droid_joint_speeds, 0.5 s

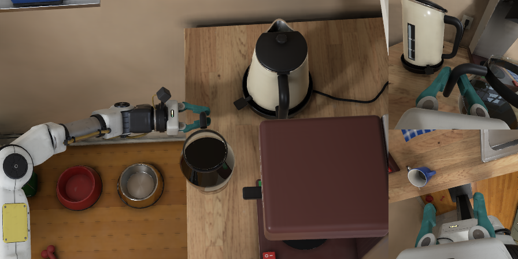R joints 22 39 73 79 143 -88 -132, 465 8 234, 0 0 -100, 0 -100 0, 72. L joints 100 69 47 85 70 42 39, 437 616 77, 99 3 -12, 3 -100 1, 9. Torso joints 715. Camera 504 64 1439, -6 36 -93, 100 -2 -8

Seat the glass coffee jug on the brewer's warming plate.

[0.00, 0.00, 0.00, 0.00, 0.00, 0.00, 0.00, 0.00, 0.00, 0.00, 0.00, 0.01, 0.00, 0.00, -0.01, 1.00, 0.000]
